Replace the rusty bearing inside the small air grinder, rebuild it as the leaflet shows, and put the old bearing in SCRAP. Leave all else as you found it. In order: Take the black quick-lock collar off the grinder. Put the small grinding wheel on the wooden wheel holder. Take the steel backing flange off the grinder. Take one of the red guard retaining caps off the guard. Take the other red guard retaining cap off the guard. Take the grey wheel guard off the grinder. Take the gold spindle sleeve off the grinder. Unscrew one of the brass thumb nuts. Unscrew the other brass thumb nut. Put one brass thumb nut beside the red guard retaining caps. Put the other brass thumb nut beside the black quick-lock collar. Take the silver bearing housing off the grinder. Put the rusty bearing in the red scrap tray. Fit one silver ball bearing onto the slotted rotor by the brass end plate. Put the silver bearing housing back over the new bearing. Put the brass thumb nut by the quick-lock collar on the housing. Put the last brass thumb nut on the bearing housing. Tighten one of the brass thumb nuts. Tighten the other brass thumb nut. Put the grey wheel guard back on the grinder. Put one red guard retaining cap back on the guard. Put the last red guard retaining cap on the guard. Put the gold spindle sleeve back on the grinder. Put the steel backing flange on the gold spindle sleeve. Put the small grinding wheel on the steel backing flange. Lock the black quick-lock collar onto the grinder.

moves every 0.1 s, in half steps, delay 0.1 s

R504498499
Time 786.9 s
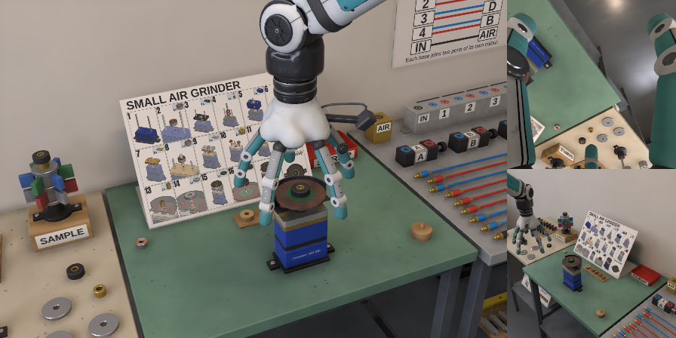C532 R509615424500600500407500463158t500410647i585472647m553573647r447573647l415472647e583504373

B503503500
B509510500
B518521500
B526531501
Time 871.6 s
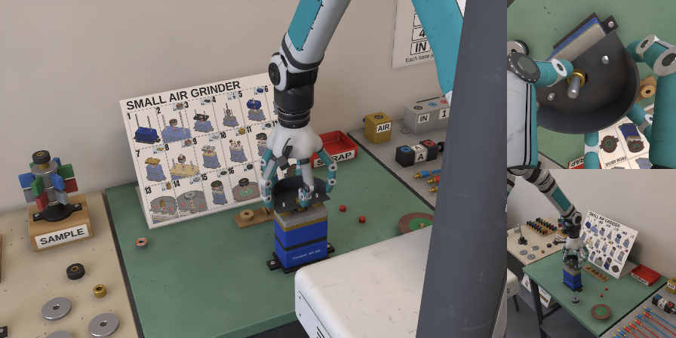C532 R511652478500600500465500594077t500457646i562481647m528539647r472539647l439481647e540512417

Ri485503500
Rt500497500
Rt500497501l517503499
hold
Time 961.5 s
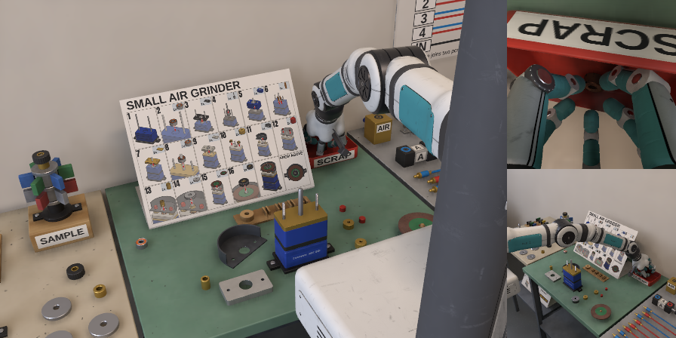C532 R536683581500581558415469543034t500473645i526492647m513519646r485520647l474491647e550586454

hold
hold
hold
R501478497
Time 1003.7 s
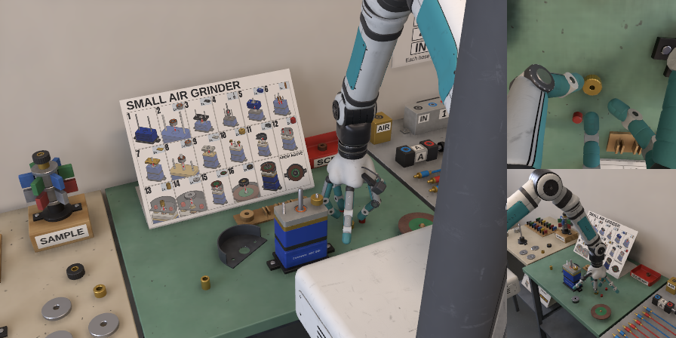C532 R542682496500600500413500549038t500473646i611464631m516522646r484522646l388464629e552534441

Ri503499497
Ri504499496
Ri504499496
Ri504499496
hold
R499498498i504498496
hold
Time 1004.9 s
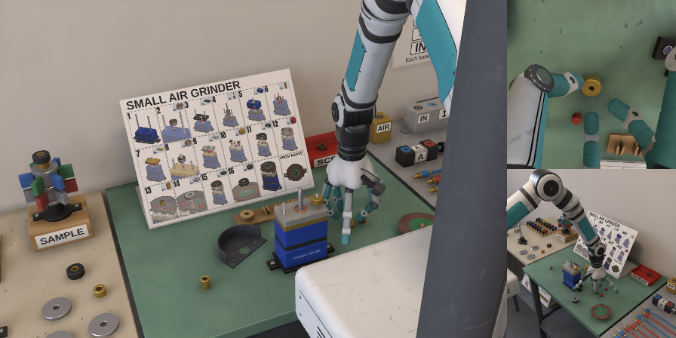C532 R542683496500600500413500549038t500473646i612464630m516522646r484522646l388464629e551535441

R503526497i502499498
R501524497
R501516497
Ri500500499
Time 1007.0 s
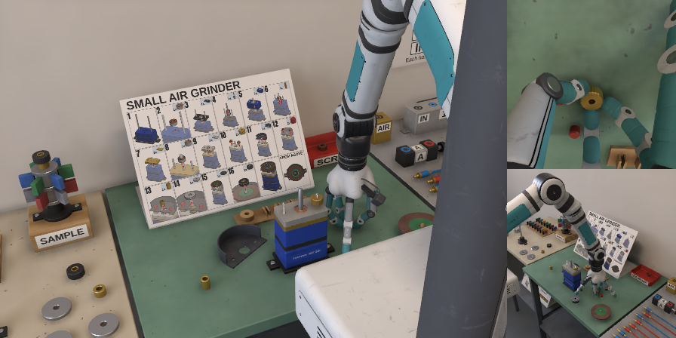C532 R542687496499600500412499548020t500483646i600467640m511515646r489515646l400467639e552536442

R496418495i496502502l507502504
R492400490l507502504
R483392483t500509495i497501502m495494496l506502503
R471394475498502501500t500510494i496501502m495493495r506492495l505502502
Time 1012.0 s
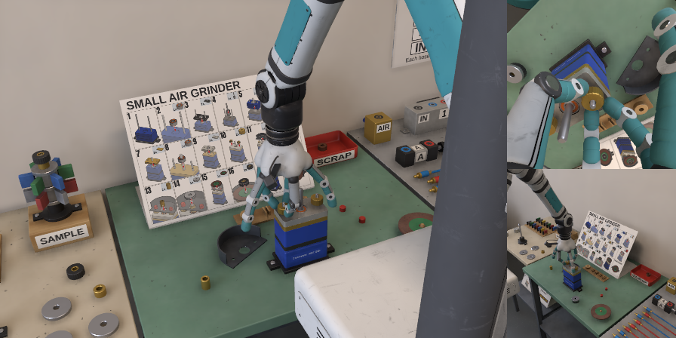C532 R506656468500600500465500594024t500481646i589471645m512517647r488516647l411471645e536512414

R502496499t500496500i502499499m502502500r498503500l498499499
Rt500493500i509497495m505506500r496505500l491497495
R502494499t500490500i513496492m507509500r494508500l487496493
R502488499t500488500i513496492m507510500r493509500l483494490
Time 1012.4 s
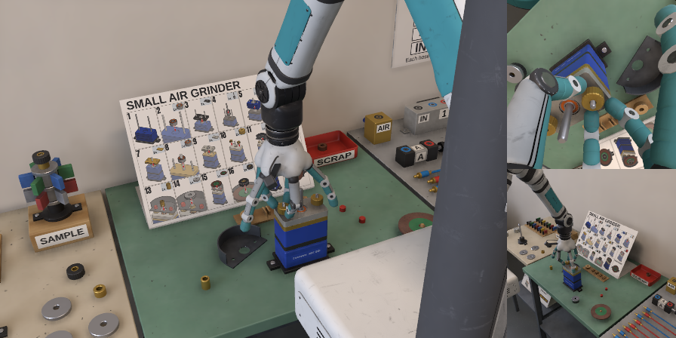C532 R505655468500600501465500594036t500475646i596469641m516522646r485520646l405469641e536511414

R502480499t500488500i512496492m507510500r493510500l488496492
R503466497t500488500i509497493m507509500r493510500l490496492
R504454499t500488500i508497494m507509500r493510500l493498494
R501448504498500501500t500488500i506498495m507510500r493510500
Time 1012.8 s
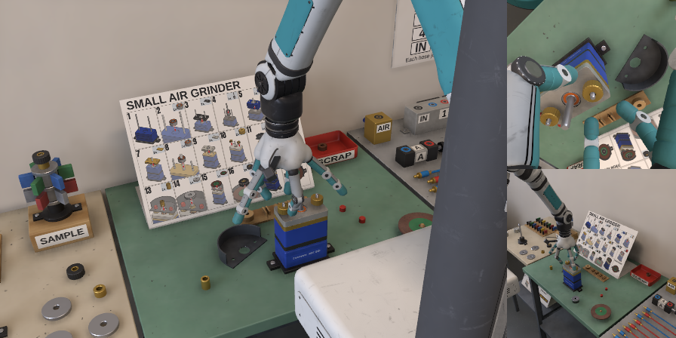C532 R505649468500600501465499594064t500460646i609465633m524533647r477532646l390464632e539508410

R498454512493500499500t500489500m507510500r493510500
R490482530484500493500t500489500m507510500r493510500
R484512545475500491500t500489500i501500499m507510500r493510500
R484532545475498491500t500488500m507510500r493510500
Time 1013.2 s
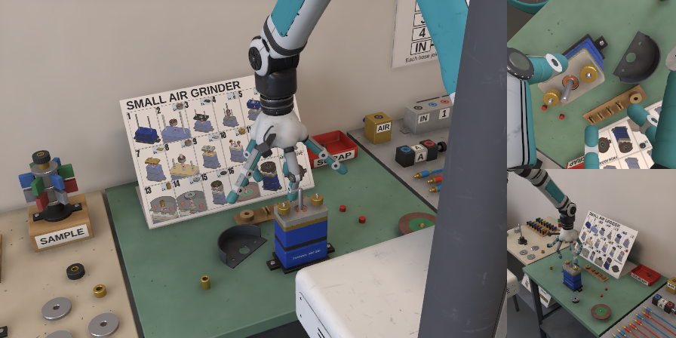C532 R503645473504599490465511593092t500446646i612464630m532544647r469543647l387464629e537512415

R490538534480498493500t500488500m507510500r493510500
R496548517t500489500m507510500r493510500
R501554504t500492500r494508500
R503546497t500495500
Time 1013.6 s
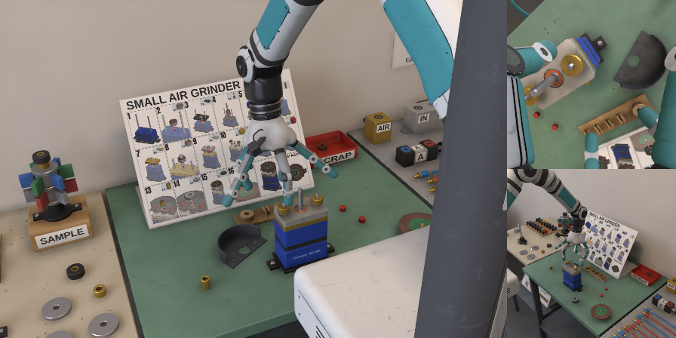C532 R502655478508598481465521591119t500432647i611464631m540555647r461554647l387464629e532523425

R502532499
R502516499
hold
hold
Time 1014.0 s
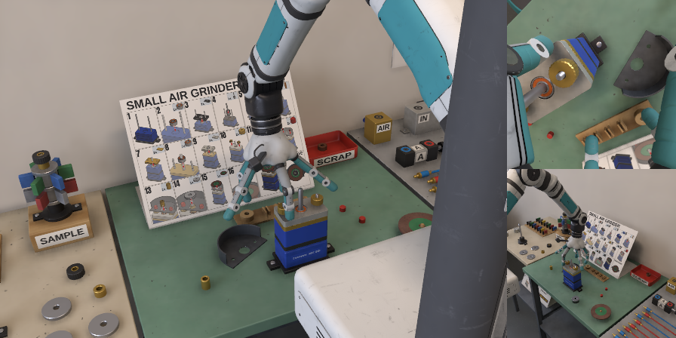C532 R501660478507598481465520591124t500430647i611464631m541557647r459557647l387464629e531525427

hold
R498498512498500501500
R491498521
R483500516
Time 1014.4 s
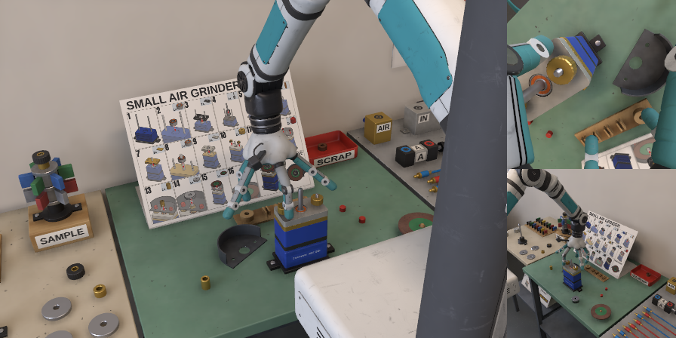C532 R500660480507598480465521591125t500429646i611464631m541557647r459557647l387464629e531527428

R477500507
R476496510t500505501
R481496516t500507501
R491498525t500508501
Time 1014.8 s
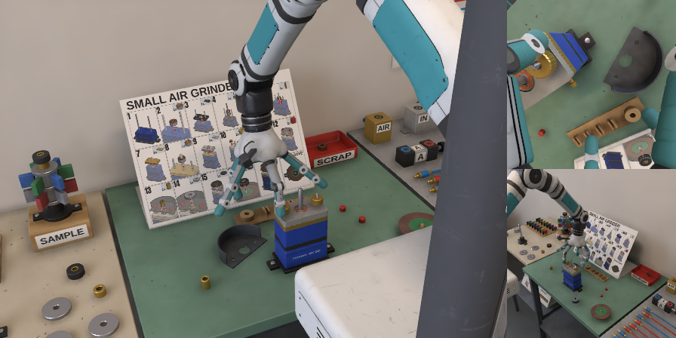C532 R496660482507598480465521591127t500424646i611464631m541557647r459557647l387464629e528529429

R501498530t500509501
R513498532t500510501
R525498524t500508500
R535500512
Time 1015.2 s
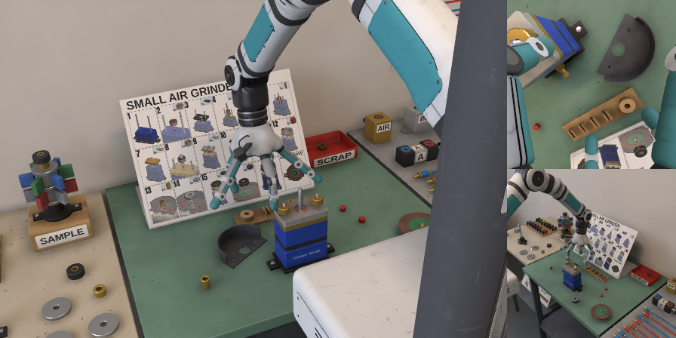C532 R497660488507598480466521591120t500435647i611464631m541557647r459557647l387464629e529532432

R532498500t500499500
R527498487t500495500
R522498478
R512498471t500493500
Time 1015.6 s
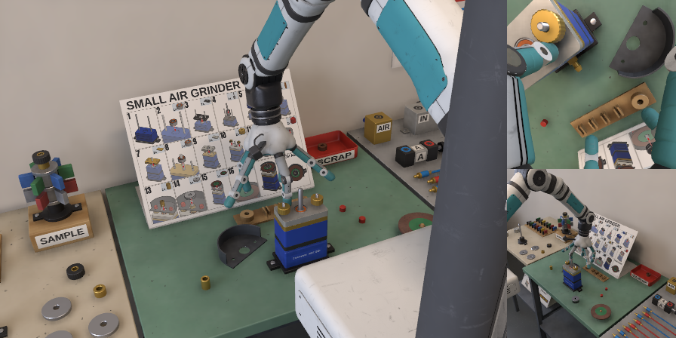C532 R502660487507598481465521591119t500437647i611464631m541557647r459557647l387464629e532529431

R503498469t500491500
R492500469t500490499
R478500472t500488499
R470498484t500494499
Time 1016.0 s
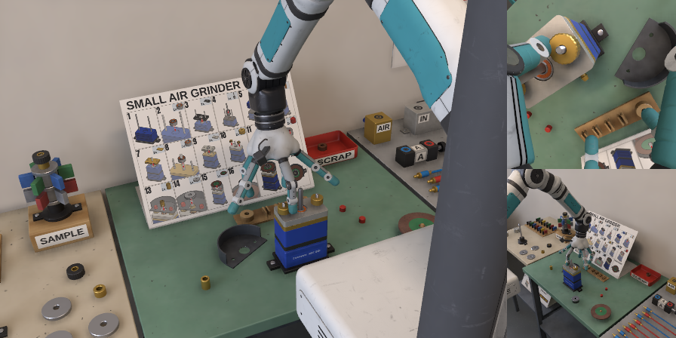C532 R501660481507598480464521591126t500426646i611464631m541557647r459557647l387464629e531527429

R471498497
R477498507t500502500
R483498516500502500500t500504500
R492498523t500505501
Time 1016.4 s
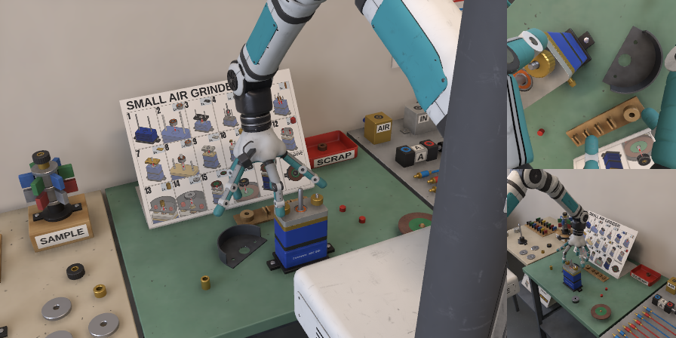C532 R495660482507598480465521591128t500423646i611464631m541557647r459557647l387464629e528529429

R500498528t500507501
R514498529t500508501
R526498526t500509501
R538500513t500506501
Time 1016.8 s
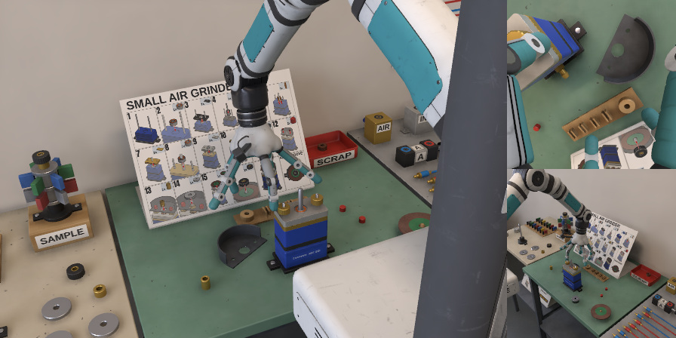C532 R495659488507598480467521592123t500431647i611464631m541557647r459557647l387464629e529532432

R539500500t500502500
R529496486t500499500
R521498477t500497500
R512500471t500494500
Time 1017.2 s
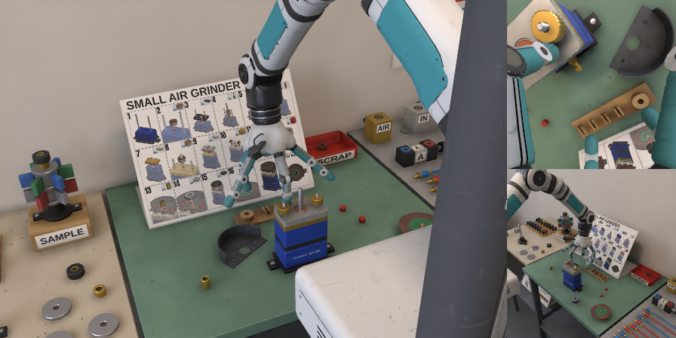C532 R502659487507598480465521591118t500438647i611464631m541557647r459557647l387464629e532529431

R503500469t500491500
R492500469t500488499
R480500471t500486499
R468498479t500488499
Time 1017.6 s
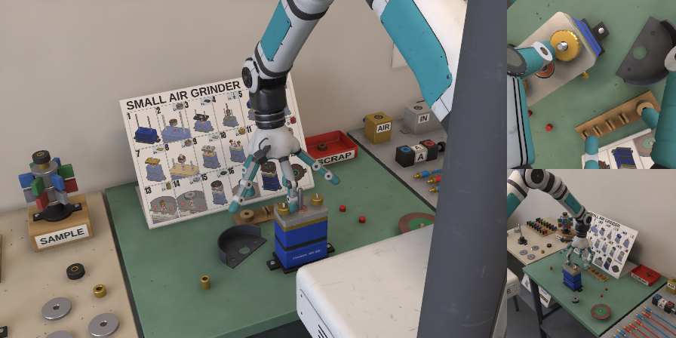C532 R502660482507598480463521591125t500428646i611464631m541557647r459557647l387464629e531527429

R465496494
R475500508t500499500
R483500516t500504500
R492498523t500506500
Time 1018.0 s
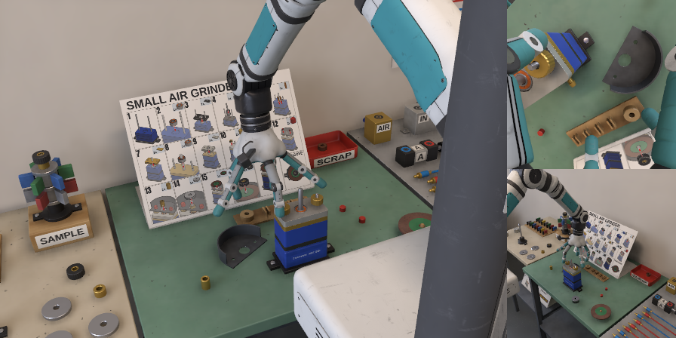C532 R495660483507598480465521591128t500423646i611464631m541557647r459557647l387464629e528529429

R500496528t500508501
R514498529t500508501
R526498526t500508501
R536500514t500506501
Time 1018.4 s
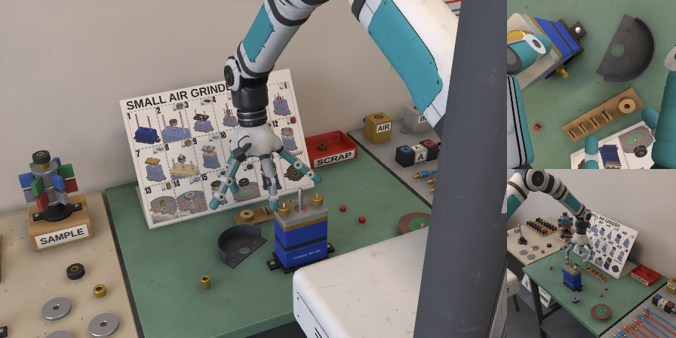C532 R496659488507598480467521592122t500432647i611464631m541557647r459557647l387464629e529532432

R537500500
R529496486t500499500
R523498476t500496500
R514500471t500493499
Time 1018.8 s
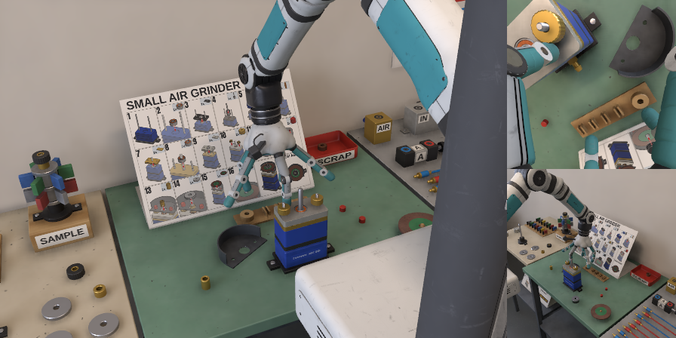C532 R502659487507598481465521591118t500438647i611464631m541557647r459557647l387464629e532529431

R503500471t500490499
R490500470t500489499
R482498471t500488499
R484496470t500492499
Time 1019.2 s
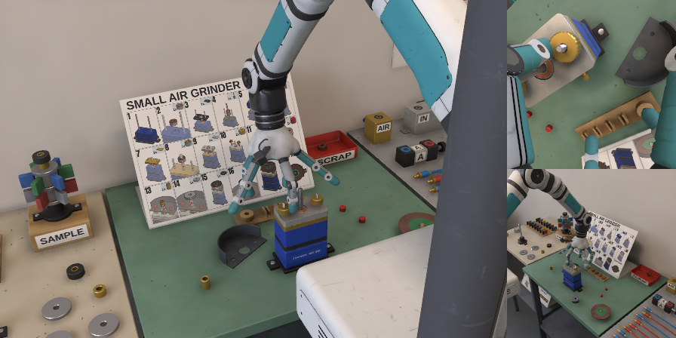C532 R502660481507598480464521591126t500427646i611464631m541557647r459557647l387464629e531527429

R498498475
R509500484t500502500
Rt500504501
R504498499t500504501
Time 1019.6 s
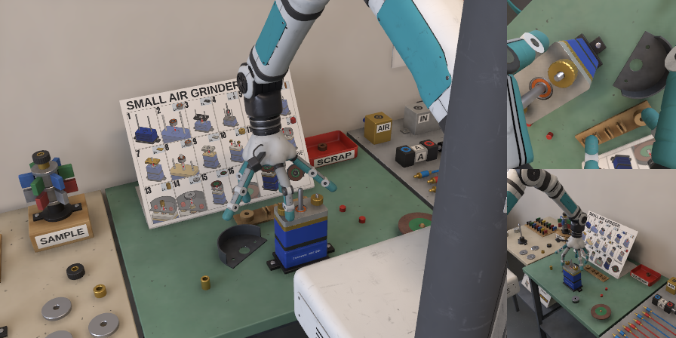C532 R501660478507598480465521591126t500427646i611464631m541557647r459557647l387464629e531525427

Rt500503501
R500498500
R497498510t500501500
R493498520
R487498516
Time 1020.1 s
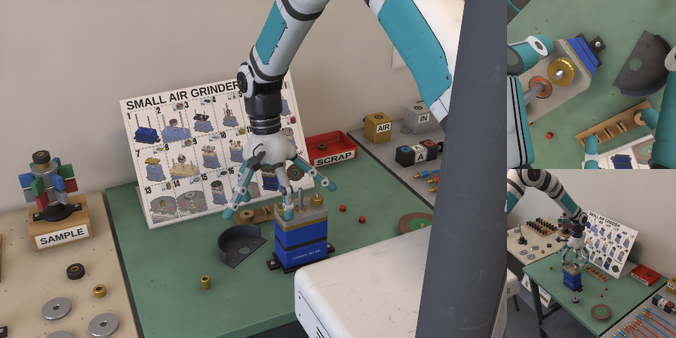C532 R501660479507598480465521591124t500430647i611464631m541557647r459557647l387464629e531527428

R479498506
R475496508
R479496517t500506501
R489498526t500507501
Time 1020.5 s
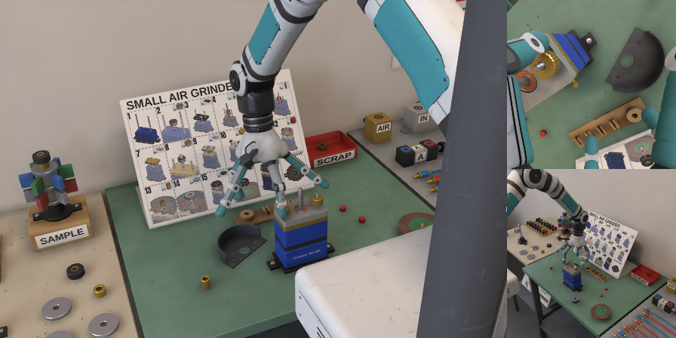C532 R496660482507598480465521591127t500425646i611464631m541557647r459557647l387464629e528529429

R501498530t500508501
R515498531t500509501
R525498524t500507500
R533500513
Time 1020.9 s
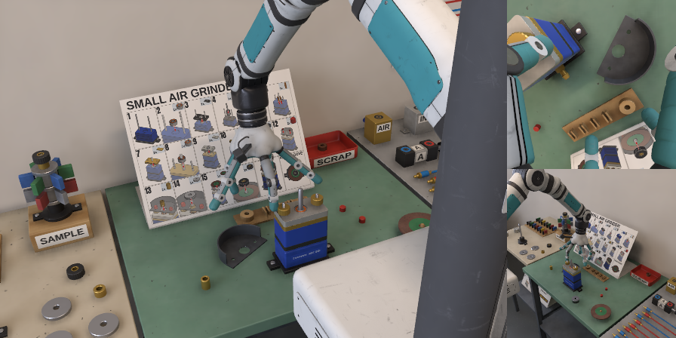C532 R496660487507598480466521592122t500433647i611464631m541557647r459557647l387464629e529532432

R532498500t500499500
R527496487t500496500
R521496477t500495500
R514500471t500492499
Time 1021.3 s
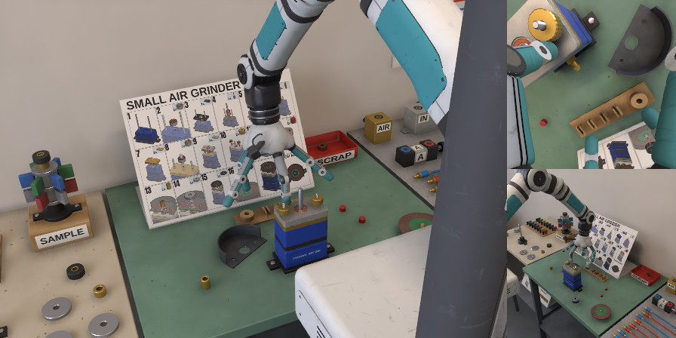C532 R502659488507598481465521591119t500437647i611464631m541557647r459557647l387464629e532529431

R504500468t500490499
R489500468t500488499
R479498474t500489499
R470498484t500495499
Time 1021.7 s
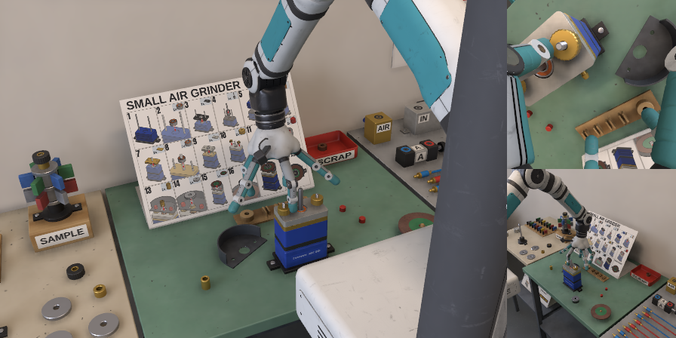C532 R502660482507598480464521591126t500427646i611464631m541557647r459557647l387464629e531527429

R471498497t500499500
R477498507t500501500
R484498515t500503501
R492498523t500504501
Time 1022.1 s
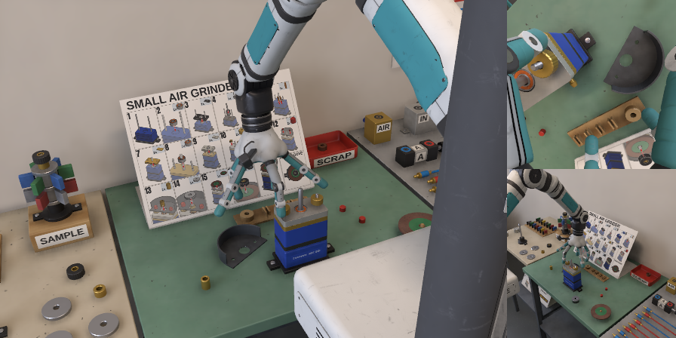C532 R496660482507598480465521591128t500423646i611464631m541557647r459557647l387464629e528529429

R500498528t500507501
R512498530t500509501
R526498526t500511501
R536500516t500509501
